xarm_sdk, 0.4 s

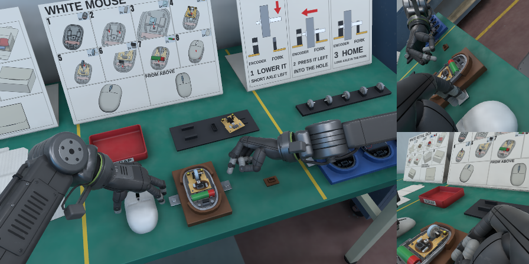R 443 3 40, -8 79 -61, 99 14 5, 0, tips 18 37 68, 15 40 104, 5 37 63, -8 34 55, -19 32 50. L 466 207 39, 0 0 -100, 19 98 0, 76, tips 13 5 105, 20 -84 105, 5 -84 105, -9 -34 55, -18 -33 49. Camera 123 236 596, 60 -30 -74, -47 -88 -3
right.set_servo_cartesian([442.9, 2.8, 39.7, 175.6, -52.0, 101.3])
right.set_gripper_position(0)
right.move_thumb(17.9, 36.9, 67.9)
right.move_index(14.6, 40.2, 104.3)
right.move_middle(4.8, 36.8, 62.8)
right.move_ring(-8.5, 33.6, 55.2)
right.move_little(-19.1, 32.1, 50.4)
left.set_servo_cartesian([465.6, 207.3, 38.7, 179.9, 0.1, 169.1])
left.set_gripper_position(802)
left.move_thumb(12.9, 4.9, 104.6)
left.move_index(20.0, -83.8, 105.4)
left.move_middle(5.5, -83.6, 104.9)
left.move_ring(-8.8, -34.1, 55.2)
left.move_little(-18.2, -33.0, 49.0)

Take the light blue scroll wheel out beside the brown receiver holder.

right.set_servo_cartesian([442.9, 2.7, 39.7, 175.6, -52.1, 101.3])
right.move_thumb(17.9, 36.9, 68.0)
right.move_index(14.6, 40.3, 104.3)
right.move_middle(4.7, 36.8, 62.7)
right.move_ring(-8.4, 33.6, 55.1)
right.move_little(-18.7, 31.8, 50.8)
left.set_servo_cartesian([468.4, 184.3, 76.5, 179.9, -0.1, 182.8])
left.set_gripper_position(803)
left.move_thumb(12.9, 5.1, 104.6)
left.move_index(19.9, -84.0, 105.3)
left.move_middle(5.4, -83.8, 104.9)
left.move_ring(-8.8, -33.3, 55.8)
left.move_little(-17.8, -33.0, 50.3)
